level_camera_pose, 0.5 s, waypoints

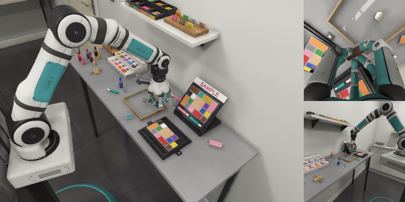R 36 752 820, 0 100 0, 91 0 42, 18, tips 0 -16 146, 30 -9 146, 9 15 146, -10 15 145, -31 -9 146. Base. Camera 826, 0 67 74, 100 0 0
R509688455500600500591500542018t500500500i500500500m500500500r500500500l500500500 B500500500

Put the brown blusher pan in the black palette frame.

R520692438500600500582500558003t500505498i494502498m498494497r502496498l506502498
